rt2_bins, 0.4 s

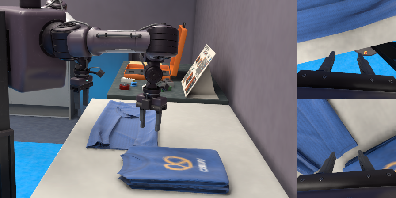R 409 -257 894, -1 0 -100, 29 -96 0, 56. L 310 76 917, -1 0 -100, -89 -46 1, 56. Base. Camera -577 -1328 1387, 65 72 -26, 75 -66 4

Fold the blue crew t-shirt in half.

0 133 127 121 128 127 79 126 123 91 127 129 126 146 125 128 128 128
